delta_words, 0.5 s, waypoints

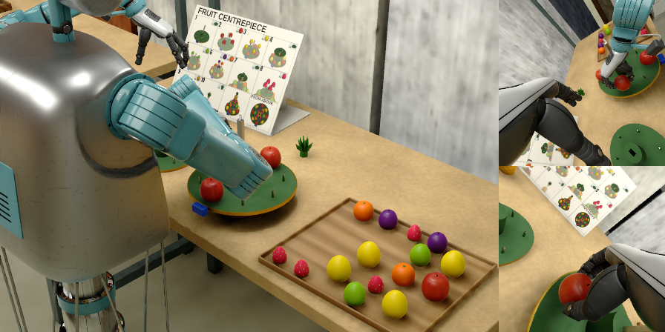R -111 930 1671, 0 100 0, 59 0 81, 46, tips 15 15 124, 21 76 125, 3 76 125. L -239 755 1813, 0 100 0, -98 0 19, 96, tips 15 12 123, 21 -106 124, 4 -106 125. Base. Camera 1897, -1 51 86, 100 2 0

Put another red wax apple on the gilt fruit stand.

R right 1 down 5 tipaway 0 close 14t502526494i499483496m501490498 L right 0 B500500500
